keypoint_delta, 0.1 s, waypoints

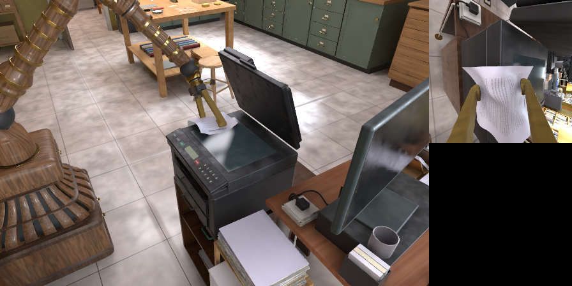R -21 779 1189, 36 70 -61, 48 -70 -53, 125. Camera 1585, -2 59 81, 100 3 0

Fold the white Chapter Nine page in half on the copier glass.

R501503498500497499497506502
